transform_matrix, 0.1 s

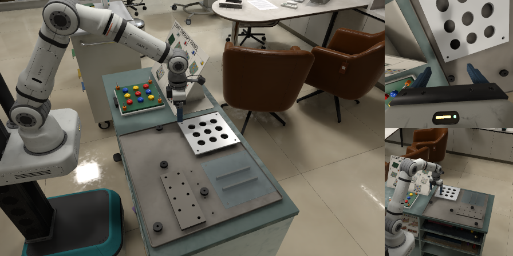R 603 -57 94, 0 1 -100, -10 -99 -1, 89. Base. Camera 452 -918 781, 18 73 -66, 97 -22 1
matrix: 0.995 -0.101 0.000 0.603 -0.101 -0.995 0.006 -0.057 -0.001 -0.006 -1.000 0.094; gripper: 0.089
base: 0.000 0.000 0.000

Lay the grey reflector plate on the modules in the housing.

matrix: 1.000 0.021 -0.004 0.650 0.021 -1.000 -0.003 -0.085 -0.004 0.003 -1.000 0.089
